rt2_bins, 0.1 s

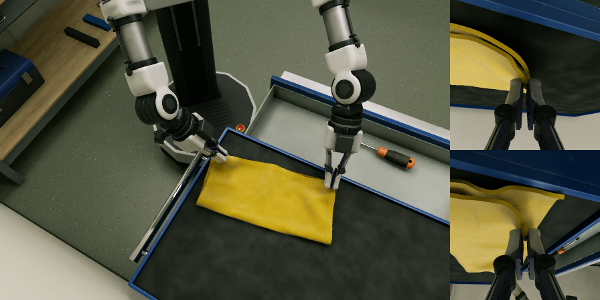R 691 -54 1016, 22 48 -85, -91 41 0, 3. L 838 171 1020, 55 -29 -78, 46 89 0, 3. Camera 1087 -117 1766, -47 9 -88, 28 96 -5

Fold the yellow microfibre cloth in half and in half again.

0 129 128 136 128 128 126 255 129 128 136 127 126 128 255
